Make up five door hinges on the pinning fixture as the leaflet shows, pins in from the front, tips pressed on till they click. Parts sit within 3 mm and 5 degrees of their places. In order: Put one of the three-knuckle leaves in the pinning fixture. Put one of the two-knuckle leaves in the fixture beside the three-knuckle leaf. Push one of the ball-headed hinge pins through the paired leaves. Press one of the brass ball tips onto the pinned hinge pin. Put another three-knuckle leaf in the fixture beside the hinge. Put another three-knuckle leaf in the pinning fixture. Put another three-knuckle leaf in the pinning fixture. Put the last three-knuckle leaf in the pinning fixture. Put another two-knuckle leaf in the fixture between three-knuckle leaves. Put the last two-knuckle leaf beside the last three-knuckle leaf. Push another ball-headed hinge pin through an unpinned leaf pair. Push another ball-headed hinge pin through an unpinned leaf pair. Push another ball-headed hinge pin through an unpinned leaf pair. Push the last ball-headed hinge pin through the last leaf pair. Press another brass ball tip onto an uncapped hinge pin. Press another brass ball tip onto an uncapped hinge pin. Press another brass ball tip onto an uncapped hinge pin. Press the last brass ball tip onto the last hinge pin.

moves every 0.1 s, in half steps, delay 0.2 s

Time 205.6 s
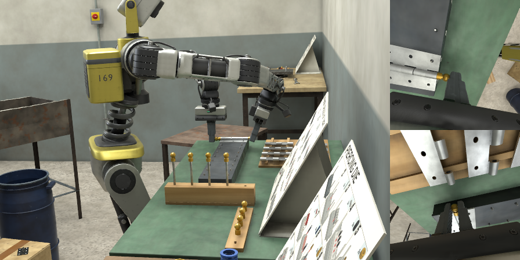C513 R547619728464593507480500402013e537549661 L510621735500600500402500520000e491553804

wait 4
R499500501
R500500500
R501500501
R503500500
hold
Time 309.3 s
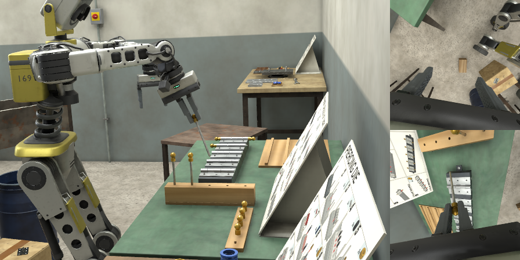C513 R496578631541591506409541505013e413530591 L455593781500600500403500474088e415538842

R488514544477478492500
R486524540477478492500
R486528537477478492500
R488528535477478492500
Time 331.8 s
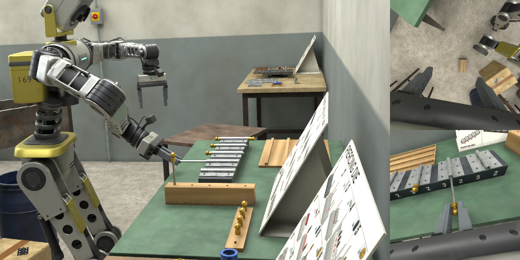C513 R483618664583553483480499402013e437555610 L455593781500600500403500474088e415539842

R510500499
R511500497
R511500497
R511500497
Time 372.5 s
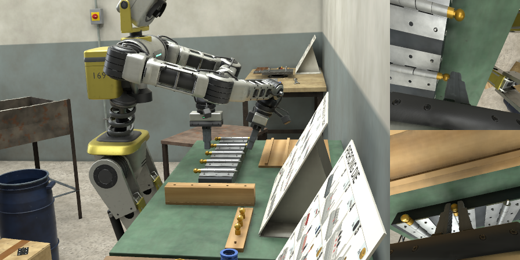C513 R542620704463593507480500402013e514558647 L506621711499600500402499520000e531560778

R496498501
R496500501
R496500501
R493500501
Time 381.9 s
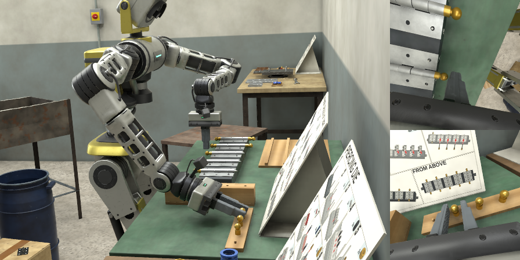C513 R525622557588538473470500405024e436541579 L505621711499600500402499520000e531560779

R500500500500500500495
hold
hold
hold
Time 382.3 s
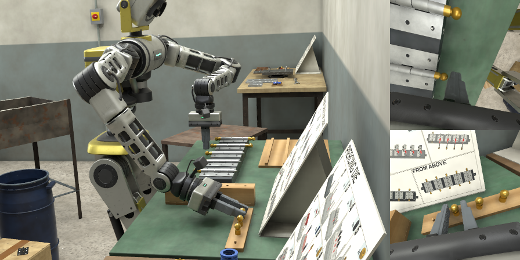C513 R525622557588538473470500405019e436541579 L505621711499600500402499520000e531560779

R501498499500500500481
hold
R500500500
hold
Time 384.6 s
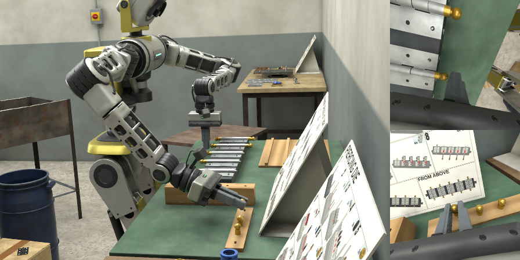C513 R525615557588538472470500405013e432538579 L505621711499600500402499520000e531560779

hold
R500496500
hold
R500500500
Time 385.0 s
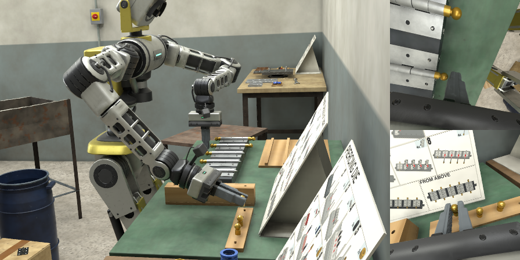C513 R525614557588538473470500405013e431538579 L505621711499600500402499520000e531560779

hold
R499488510500506500500 L499500499
R497470523499514499500 L497500494
R493454535499520499500 L496500493
R490446544500526500500 L496500490
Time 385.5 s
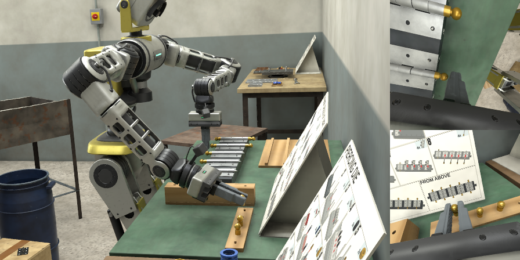C513 R524611559587537468465500406013e429536580 L504621711499600500402499520000e531560778

R492446551504528507500 L496500490
R495456554509526514500 L497498489
R500472551514520520500 L497498489
R506484548517514523500 L496500487
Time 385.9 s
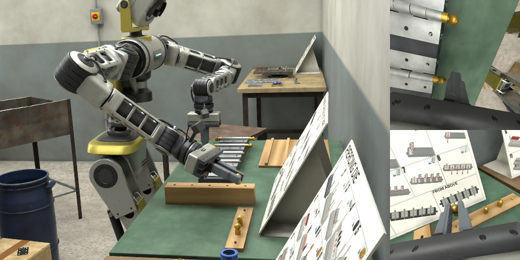C513 R523600569579541454449501414013e424533581 L504621709499600500402499520000e531561775

R509490548519512524500 L496500487
R509490548519512527500 L496500487
R509488548519510527500 L496500487
R509486548520510525500 L496500487
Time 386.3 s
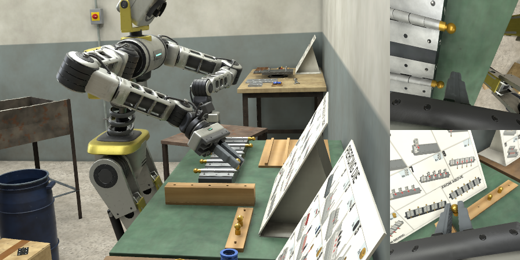C513 R524597580565559452440502420013e429535580 L503620706499600501402499520000e531561772

R507488549520510525500 L496500487
R506490551520508528500 L496500487
R509494557519502527500 L496500487
R512500562516494527500 L497498486
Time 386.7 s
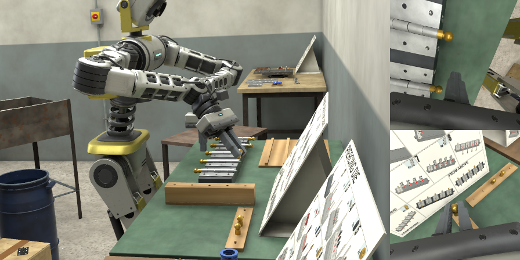C513 R526594591548577458434500425013e440538578 L502620703499600501402499520000e531562769

R512502562514488528500 L499500487
R512502562514486528500 L497500489
R510502564514486525500e564500509 L496500487
R512502565514486525500 L497500489
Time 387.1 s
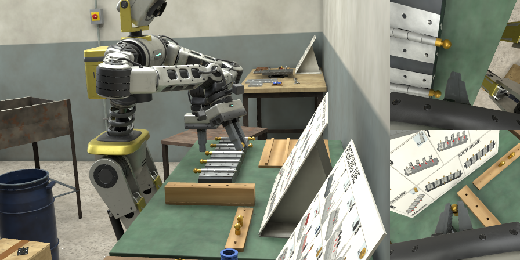C513 R528593604532590470438496421013e454541579 L501620701499600501402499520000e531562766

R510500564513486527500 L499500487
R507500564513484527500 L499500487499500499500
R507502564514484525500 L497500489
R509502565514486525500 L496500487
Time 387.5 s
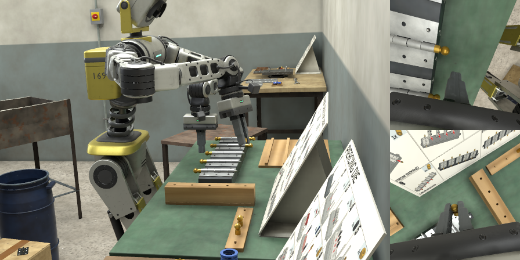C513 R531594620513598484450492413013e468541583 L500620697500600500402500520000e531563763

R510502566514486525500 L497500486
R510504569514484525500 L499500487
R513510578514486525500 L499500487
R518516588511488523500 L500500486
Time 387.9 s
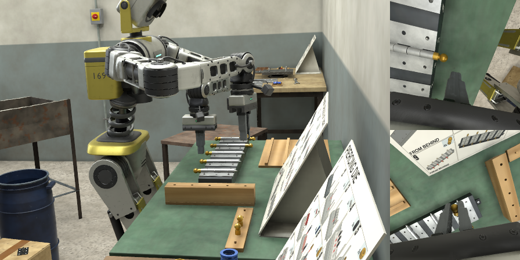C513 R533594633497600494461494408013e482543589 L500620695500600500402500520000e531564760

R519522592509488520500 L500500486500498500500
R516526592509490517500 L499500487
R518526590510490515500 L499500487
R519526589511490517500e553516575 L500500486
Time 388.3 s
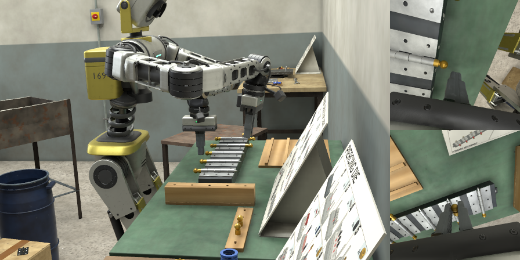C513 R537599655478598502472496404013e497547603 L500620692500600500402500520000e531564757

R519532586509492517500e547518577 L499500487
R513542581507492513500e539526575 L497502489
R506556559506494508500e522532555 L499502490
R502562533504498504500e507530532 L500498489
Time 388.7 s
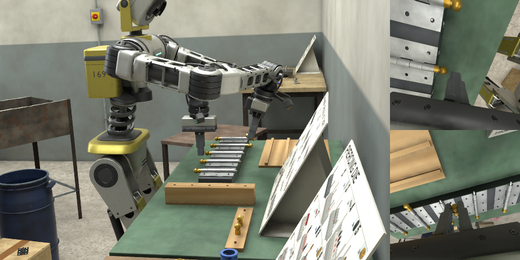C513 R540606674465594506479499402013e508552620 L499621689500600500402500520000e530564754

R497558514 L500498492
R497546506 L499500493
R499528501
hold
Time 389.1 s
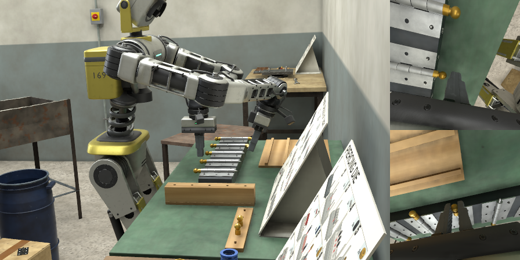C513 R540618679463593508480500402013e509558625 L499620687500600500402500520000e530564752

L501500499
hold
L500500500
L501500501
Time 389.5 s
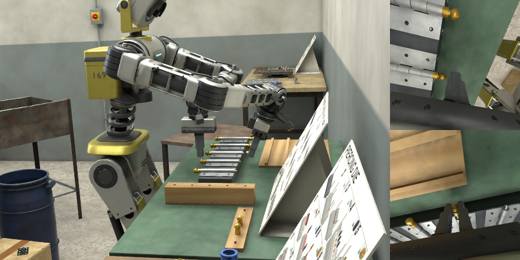C513 R540620679464593508480500402013e508559625 L499621687500600500402500520000e530564752

R496500501 L503500500
L504500499
R496500501 L506500497
R496500501 L507500499
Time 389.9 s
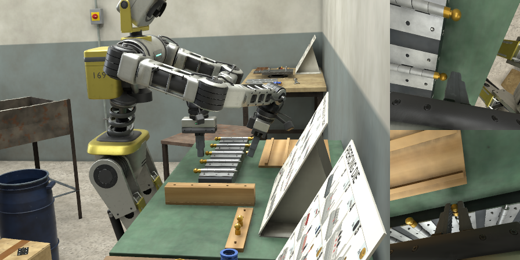C513 R540620679464593508480500402013e508559625 L500621686500600500402500520000e530564752

R494500503
R496500501 L503500500
R494500500
hold
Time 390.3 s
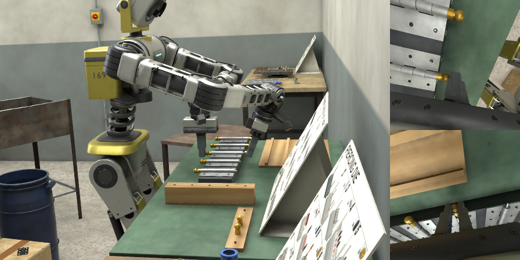C513 R539620679464593508480500402013e508559624 L501621686500600500402500520000e530564752

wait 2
R499500501
hold
R496500501
R494500500
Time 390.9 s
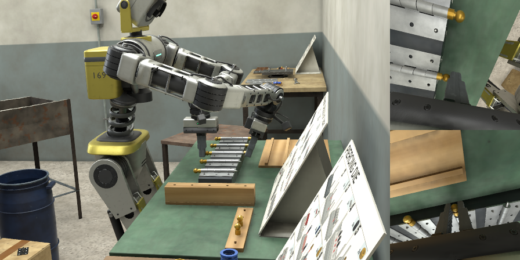C513 R538620679464593508480500402013e508559624 L501621686500600500402500520000e530564752

hold
R497500500
R496502501
R494502500
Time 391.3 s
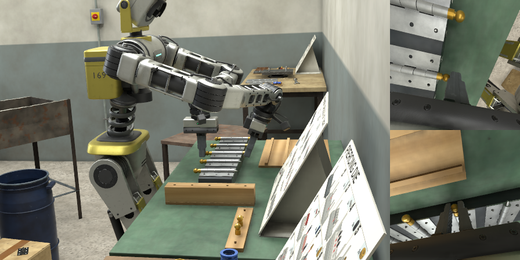C513 R537620679464593508480500402013e507559623 L501621686500600500402500520000e530564752

R494500500
hold
R494500503 L503500500
R494500503
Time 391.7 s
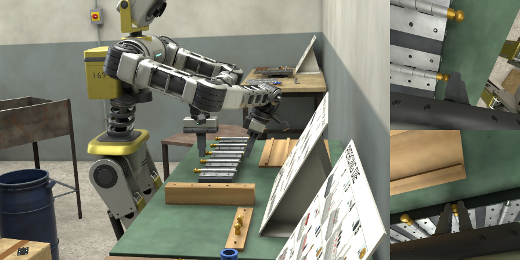C513 R536620679464593508480500402013e507559623 L500621686500600500402500520000e530564752

R493500501
R500500500500500500500 L500500500500500500500
hold
hold
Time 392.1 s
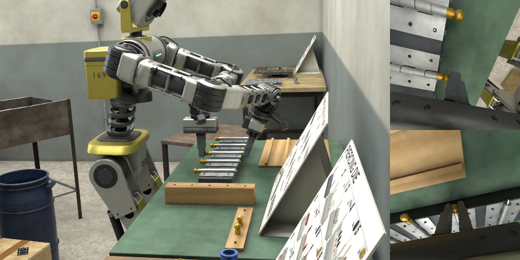C513 R536620679464593508480500402013e507559623 L500621686499600500402499520000e530564752

hold
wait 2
R501500501500500503500
R503500500
R504500499
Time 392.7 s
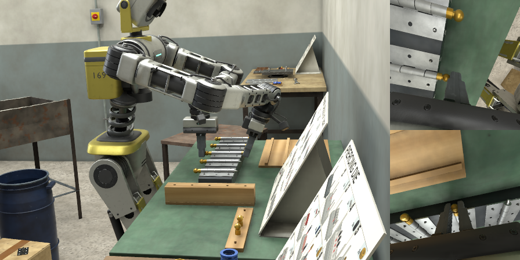C513 R536620679463593508480500402013e507559623 L500621686499600500402499520000e530564752

R504500499
R506500500
hold
hold
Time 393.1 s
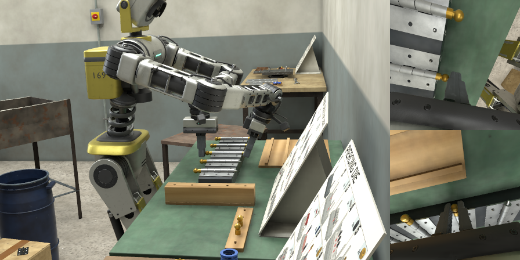C513 R537620679463592508480500402013e508560624 L500621686499600500402499520000e530564752

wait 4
R504500499500500497514 L497500500
R501500499500500497511 L494500500
L494500500
R497500500
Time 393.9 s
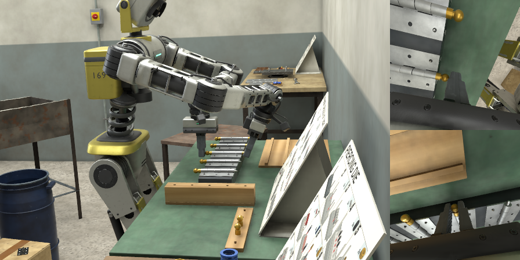C513 R537620679463593507481500402027e507559624 L500621686499600500402499520000e530564752

hold
hold
hold
hold
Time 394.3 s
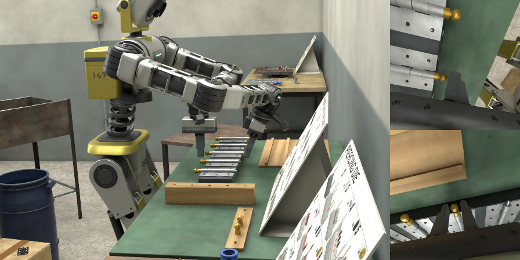C513 R537620679464593508480500402024e507560623 L499621686499600500402499520000e530564752

R503476500
R504452496499502501500
R506434486499502499500
R503430472496504496500
R497442446494506492500
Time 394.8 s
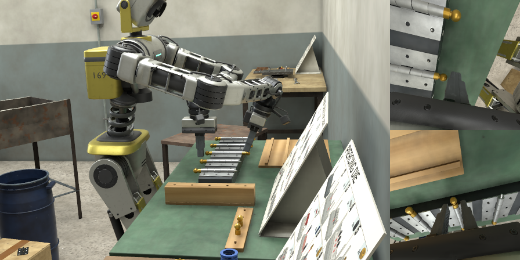C513 R537611678464593507480500402024e508556621 L499621686499600500402499520000e530564752

R494460421493508487500
R491470407491510483500e454470424 L500500500
R489474405491510483500
R489474405491510483500
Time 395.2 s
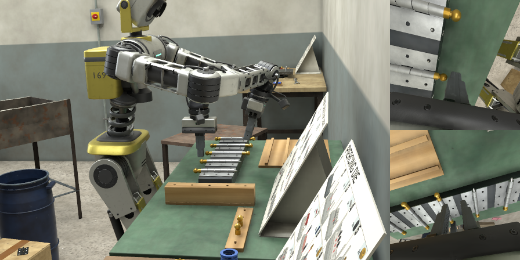C513 R536600660476597503472497404024e501549608 L499620686499600500402499520000e530564752

R489474405490510485500
R490476408490510482500
R490482411489512477500
R490490419487514476500
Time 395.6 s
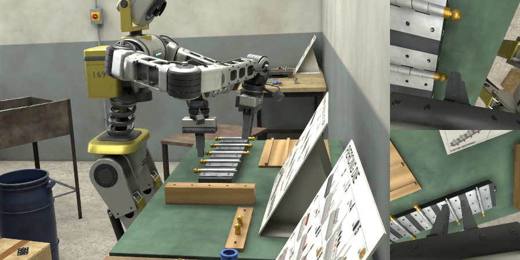C513 R533595639490599498464494407024e487544594 L499621687499600500402499520000e530564752

R490496428486514475500
R491498432486514475500
R491498435486516475500
R493498436486516475500
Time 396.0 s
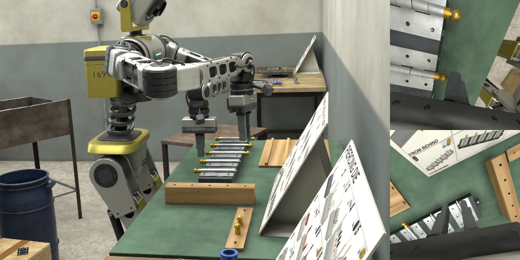C513 R531593623509599487453493412024e472542585 L499621687499600500402499520000e530564752

R493500436486516475500
R490500436487516473500
R488498438487514473500
R490498436486514475500
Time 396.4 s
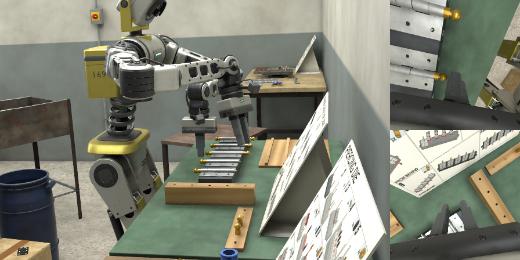C513 R529593609526593475441495419024e459541580 L499621687499600500402499520000e530564752

R491498435484514473500
R490498434484512473500
R487500434484510473500
R487506434481506473500
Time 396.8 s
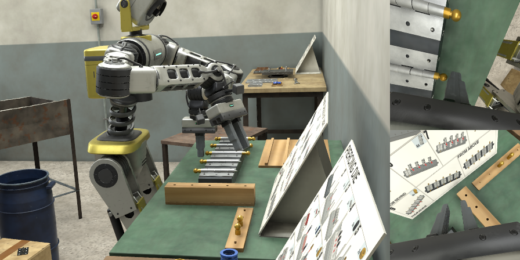C513 R527593594541583462433499426024e445539578 L499621687499600500402499520000e530564752

R487512434479502473500
R488514438477500475500
R490512439477498475500e459494505
R488510438477498475500e465496504
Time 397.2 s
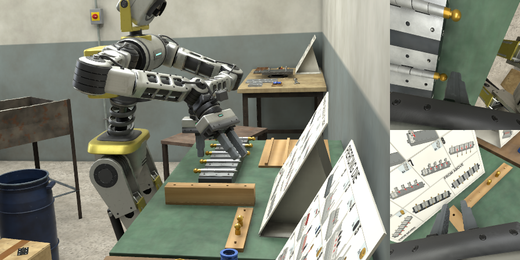C513 R524595580555566449432501427024e433536579 L499621687499600500402499520000e530564752

R487512436476498476500
R484516434477496475500
R483522432480492478500
R478532431486484483500
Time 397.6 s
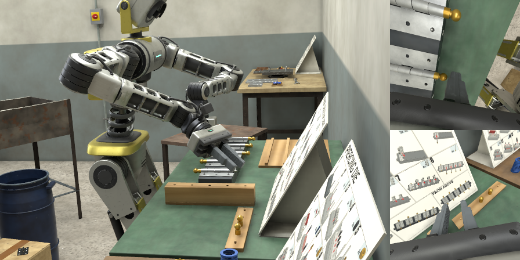C513 R521599566567545441434501425024e427534580 L499620687499600500402499520000e530564752

R477542429493478490500
R480550441497478497500
R486552458499480499500
R491546475500486500500
